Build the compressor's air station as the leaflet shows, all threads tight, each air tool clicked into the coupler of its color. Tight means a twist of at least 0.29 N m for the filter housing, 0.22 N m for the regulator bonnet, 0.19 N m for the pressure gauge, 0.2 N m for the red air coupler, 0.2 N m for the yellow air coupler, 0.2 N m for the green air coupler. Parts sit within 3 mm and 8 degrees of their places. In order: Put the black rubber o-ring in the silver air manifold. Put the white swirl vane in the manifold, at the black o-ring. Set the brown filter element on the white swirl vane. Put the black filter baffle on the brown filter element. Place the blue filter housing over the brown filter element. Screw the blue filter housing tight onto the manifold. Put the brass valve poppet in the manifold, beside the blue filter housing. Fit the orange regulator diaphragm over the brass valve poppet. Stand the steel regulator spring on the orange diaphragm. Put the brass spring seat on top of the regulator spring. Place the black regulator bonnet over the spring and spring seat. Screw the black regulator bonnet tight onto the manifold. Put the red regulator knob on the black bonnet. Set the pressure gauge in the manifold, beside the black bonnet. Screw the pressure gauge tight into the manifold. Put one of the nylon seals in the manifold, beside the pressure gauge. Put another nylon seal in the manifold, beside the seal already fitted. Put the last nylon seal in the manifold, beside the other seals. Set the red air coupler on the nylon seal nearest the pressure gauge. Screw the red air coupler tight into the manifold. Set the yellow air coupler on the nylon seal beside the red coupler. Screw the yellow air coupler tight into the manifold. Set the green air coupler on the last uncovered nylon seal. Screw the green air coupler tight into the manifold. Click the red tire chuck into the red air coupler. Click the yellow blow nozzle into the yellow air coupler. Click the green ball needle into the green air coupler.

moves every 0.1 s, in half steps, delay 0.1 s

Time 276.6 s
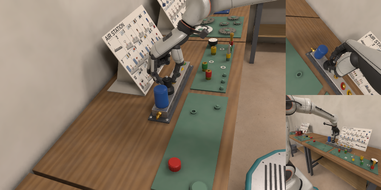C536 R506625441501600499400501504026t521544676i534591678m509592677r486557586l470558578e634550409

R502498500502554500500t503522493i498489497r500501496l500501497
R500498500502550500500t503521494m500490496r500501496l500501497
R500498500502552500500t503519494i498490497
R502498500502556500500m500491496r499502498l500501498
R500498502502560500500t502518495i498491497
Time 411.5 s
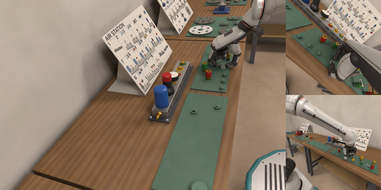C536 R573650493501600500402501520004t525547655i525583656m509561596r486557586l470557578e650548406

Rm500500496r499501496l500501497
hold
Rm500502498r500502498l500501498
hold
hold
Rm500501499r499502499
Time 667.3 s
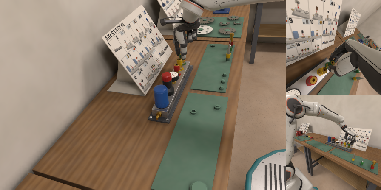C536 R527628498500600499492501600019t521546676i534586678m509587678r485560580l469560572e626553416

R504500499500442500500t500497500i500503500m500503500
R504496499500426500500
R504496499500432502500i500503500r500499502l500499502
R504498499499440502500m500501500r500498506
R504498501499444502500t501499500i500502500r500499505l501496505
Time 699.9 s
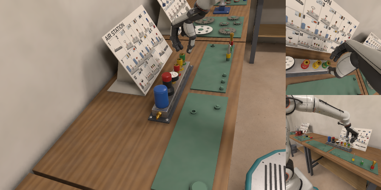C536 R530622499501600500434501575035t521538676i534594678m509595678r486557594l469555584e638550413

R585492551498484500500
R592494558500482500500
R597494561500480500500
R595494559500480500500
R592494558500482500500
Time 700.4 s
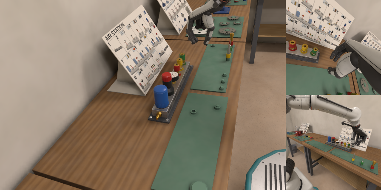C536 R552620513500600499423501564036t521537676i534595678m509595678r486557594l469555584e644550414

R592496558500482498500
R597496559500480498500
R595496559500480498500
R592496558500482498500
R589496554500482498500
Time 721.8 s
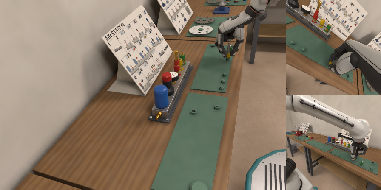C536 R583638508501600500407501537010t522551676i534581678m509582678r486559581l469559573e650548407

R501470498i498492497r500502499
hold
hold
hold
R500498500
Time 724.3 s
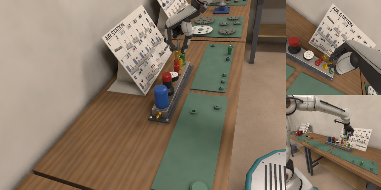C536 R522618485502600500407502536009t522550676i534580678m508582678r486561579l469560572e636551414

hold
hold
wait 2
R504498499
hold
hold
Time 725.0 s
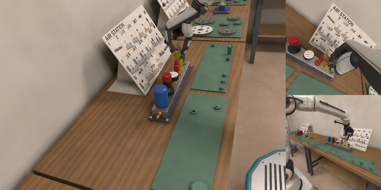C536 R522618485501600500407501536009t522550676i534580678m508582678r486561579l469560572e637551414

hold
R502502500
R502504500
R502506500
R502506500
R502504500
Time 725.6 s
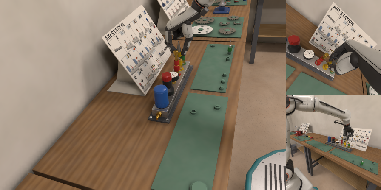C536 R523619485501600500407501536009t522550676i534580678m508582678r486561579l469560572e637551414

hold
R502500500
hold
R502500500t501518494i498491497m500491496r499500500
R502506500t502525491i497487495m500488494
R502512500t502526490m500487494
R502518500i497486495
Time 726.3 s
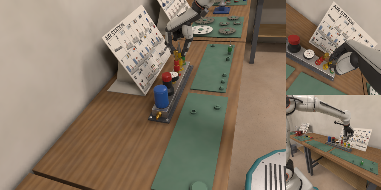C536 R522620485501600500407501536009t522551676i534580678m509581678r485561579l469560572e637551414

R504522499
R504522499
R502524500
R502524500
hold
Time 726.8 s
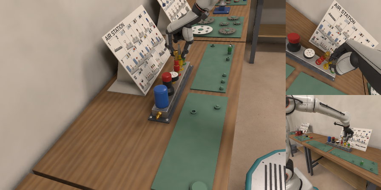C536 R522623485500600500407500536008t522551676i534580678m509581677r485561579l469560572e637550414

R504510499
R502502500
R502496500
R501490498
R501488498
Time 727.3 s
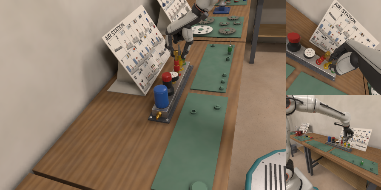C536 R523623485501600500407501536009t522551676i534580678m509581678r485561579l469560572e637551414

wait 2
Rt500513496i498493497m499493497
Rt500499500i500499500m500499500
Ri500501500m500501500
Rt500499500i500501500m500502500
R502494500t500499499i500502499m500502499
Rt500498499i500502499m500502499
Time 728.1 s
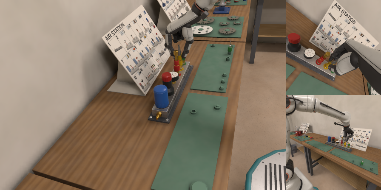C536 R523622485501600500407501536013t522549676i534582678m509584679r485561579l469560572e637550414

Rt500492500i500509500m500507499r500498505l501498504
Rt500493501m500506500l500498504
Rt500496501r500498510l501497508
Ri499501500r500498507l500499505
Rt500501500r500500505l500500504
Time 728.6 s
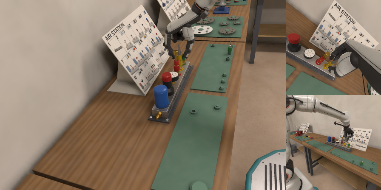C536 R523622485501600500407501536028t521541676i534591678m509591678r485559585l469557577e637551414

Rr500500503l501500502
Rr500500503l501500502
Rl501500502
R502494500r500499502l501500502
R502484500
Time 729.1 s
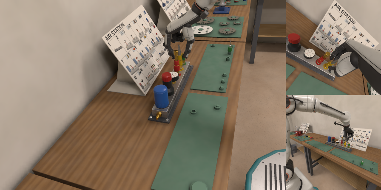C536 R523622485501600500407501536027t521542676i533591678m509591678r486558593l469557583e637551414

R502470500l501499501
R502458500l500499501
R502448500
R502440500
R502444500
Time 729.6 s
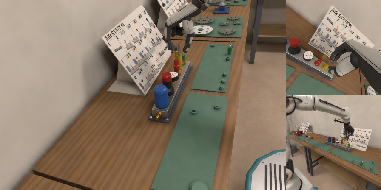C536 R523613485501600500407501536027t521542676i533591678m509591678r486557594l470555585e637550414

R502456500
R502474500
hold
R502498500
hold
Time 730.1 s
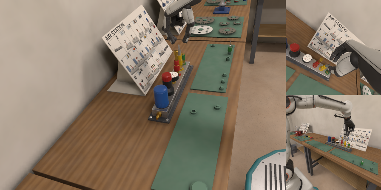C536 R523604485501600500407501536027t521542676i533591678m509591678r486557594l469555585e637551414

hold
R504484501t500496500i500504500m500504500
R509472504
R526478514t500496500
R543498525
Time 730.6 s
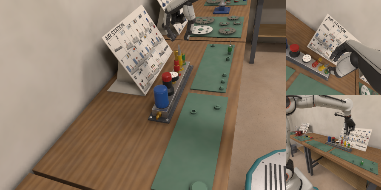C536 R524601486501600500407501536034t521539676i533594678m509595678r486557594l469555585e637551414

R559510533
R573518540
R583524546
R586526549
R588526551
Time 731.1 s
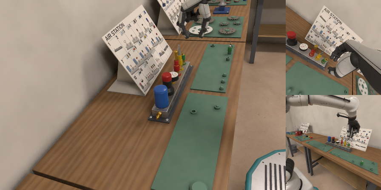C536 R542605497500600500407500536036t521538677i533595678m509595678r486557594l469555585e643549412

R586526549
R586526549
R586526549
R588526551
R588528551
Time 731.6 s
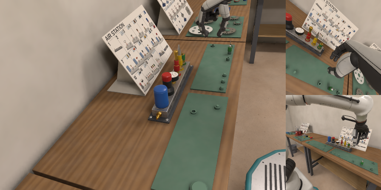C536 R566612510500600500407500536036t521538677i533595678m509595678r486557594l469555585e647549411

R586528549
R579526547
R567522539500502498500
R550518529
R531520517
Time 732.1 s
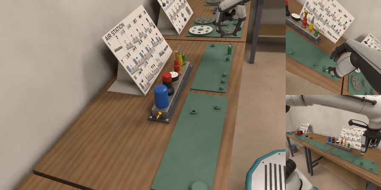C536 R587619522500600499407500537036t521538677i533595678m509595678r486557594l469555585e648550416

R516524508
R505516503
hold
R500498498
hold
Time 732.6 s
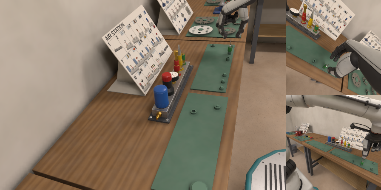C536 R590623525500600499407501537036t521538677i533595678m509595678r486557594l469555585e648550418

hold
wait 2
R498498499
hold
R500500498
hold
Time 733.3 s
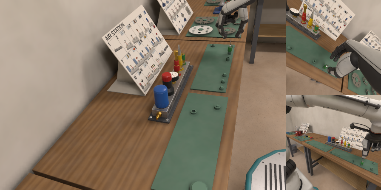C536 R589623524501600499407501537036t521538677i533595678m509595678r486557594l469555585e648550418

hold
R501510498
R501526498
R501542498
R501552498
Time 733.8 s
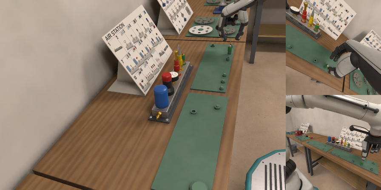C536 R590627524501600499407501537036t521538677i533595678m509595678r486557594l469555585e648550418

R500550500
R500544500
R501532498
R501520498
R500508498
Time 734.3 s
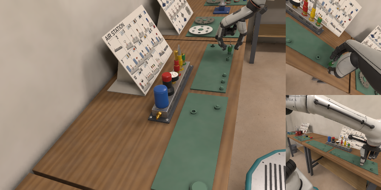C536 R590639524501600499407501537036t521538677i533595678m509595678r486557594l469555585e648550420

R500502498
hold
hold
Rt500503500i500497500m500498500
Rt500506500i500495500m500495500
Ri500495500
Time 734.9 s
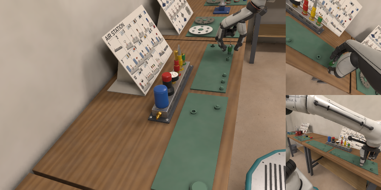C536 R590640524501600499407501537033t521539677i533593678m509594678r486557594l469555585e648550420

Rt500504500i500495500m500495500
Rt500504500i500495500m500495500
Rt500504500i500495500m500495500
Rt500504500i500494500m500495500
Rt500504500i500494500m500495500
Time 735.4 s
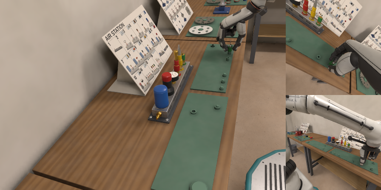C536 R590640524501600499407501537017t522547677i533585678m509585678r486557594l469555585e648550420

Rt500504500i500494500m500495500
Rt499500500i500499500m500499500
Rt500506498i500497498m500498498r500501499l501500499
Rt501512496i499495497m499496497r500500496l501501496
Rt502516495i499493497m499493497
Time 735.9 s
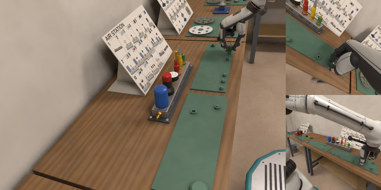C536 R590640524501600499407501537012t521549677i534581678m509583678r486557593l470555584e648550420

Rt501514496r500500496l501501496
Rr500500496l501501497
Rr500501496l501501497
Rm500493497r500501496l500501497
Rr500501496l500501497
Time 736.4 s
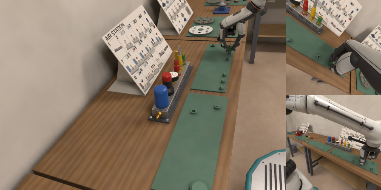C536 R590640524501600499407501537009t522551676i534580677m508583678r486557587l470557578e648550420

hold
Rr500501496l500501497
R500496500
R500486500
R500474498r499502498l500501499
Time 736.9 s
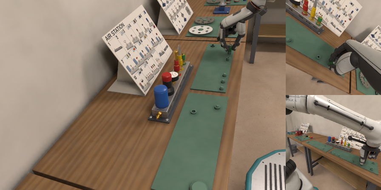C536 R590639524501600499407501537009t522550676i534580677m509583678r486558581l469559573e648550420

R501464498
R501464498
R500476500
R500492500
hold
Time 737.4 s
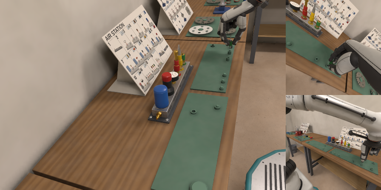C536 R590632524501600500407501537009t522551676i534580677m509583678r485560580l469560573e648550418

hold
R493488496
R484480492
R468478485
R451480477
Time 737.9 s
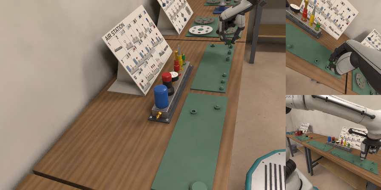C536 R587630523500600499407501537009t522550676i534580677m509583678r485560580l469560573e648550418

R430478468
R414474461
R408470459502498500500
R408468459
R407468457
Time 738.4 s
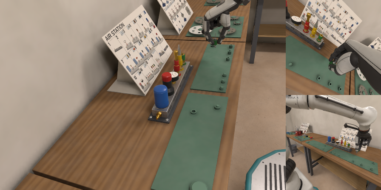C536 R566623514502600500407502536009t522551676i534580677m509583678r485560580l469560573e646550415

R408470459
R405472457
R410474458
R414474461
R422474466
